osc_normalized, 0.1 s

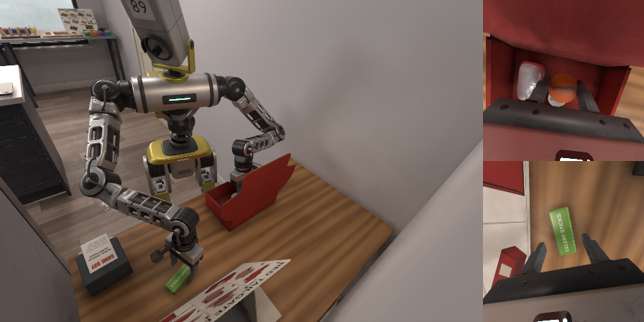R 512 -100 853, 7 -11 -99, -83 -56 0, 70. L 321 202 893, 26 8 -96, 27 -96 0, 50. Base. Camera 884 -122 1567, -71 36 -61, 39 92 8

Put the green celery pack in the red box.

[0.012, -0.020, -0.068, 0.000, 0.000, 0.000, -0.27, 0.005, 0.007, -0.122, 0.000, 0.000, 0.000, 0.28, 0.000, 0.000, 0.000]
